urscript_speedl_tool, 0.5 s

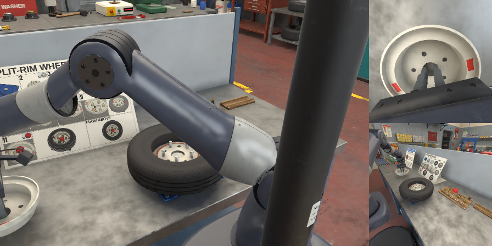R -421 534 538, 0 100 0, 53 0 -85, 17. Base. Camera 573, 1 48 88, 100 -2 0

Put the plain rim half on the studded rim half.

speedl(in_tool([0.167, 0.011, -0.133, 0.00, 0.00, -0.56]), a=5)
rq_move(194)
set_base([0.000, 0.000, 0.000])
